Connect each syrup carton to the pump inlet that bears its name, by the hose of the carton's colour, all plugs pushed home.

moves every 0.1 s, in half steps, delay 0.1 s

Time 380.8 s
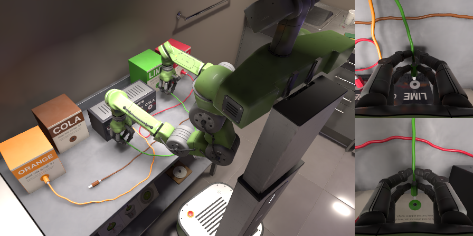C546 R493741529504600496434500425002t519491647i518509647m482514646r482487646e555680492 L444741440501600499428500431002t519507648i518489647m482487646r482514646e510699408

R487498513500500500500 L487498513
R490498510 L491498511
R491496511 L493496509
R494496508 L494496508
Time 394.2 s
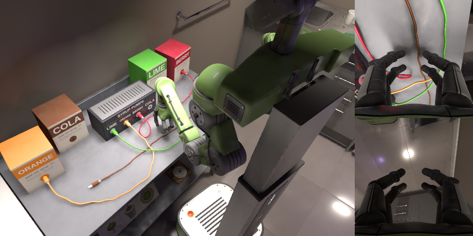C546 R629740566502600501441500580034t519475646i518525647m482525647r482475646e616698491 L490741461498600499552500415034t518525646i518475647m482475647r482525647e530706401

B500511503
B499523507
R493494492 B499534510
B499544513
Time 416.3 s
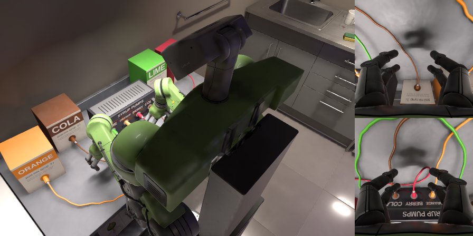C546 R483730458485598514432500427065t518459646i518540647m482541647r482459647e550704412 L431730403486598514431500428066t519541646i518459646m482460647r482541647e485698338

done
